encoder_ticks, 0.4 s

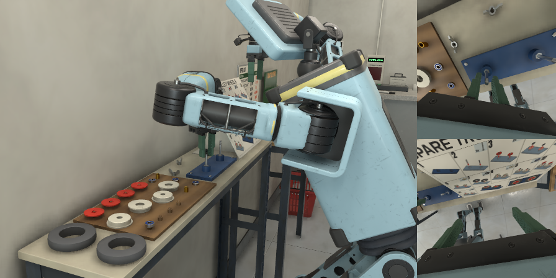R joints 17 129 44 113 -44 96 -135, 365 -300 285, 0 0 -100, 0 -100 0, 110. L joints 128 21 -91 109 -81 90 -123, 424 35 65, 0 0 -100, -53 -85 0, 24. Torso joints 380. Base. Camera -41 1190 421, 36 -90 -24, -93 -38 2
2242,3510,2546,3333,1542,3146,511,110,3502,2284,1015,3292,1124,3067,647,24,380,0,0,2048

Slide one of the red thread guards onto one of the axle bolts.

2241,3511,2546,3333,1543,3145,512,110,3549,2313,1061,3269,1183,3121,622,55,380,0,0,2048
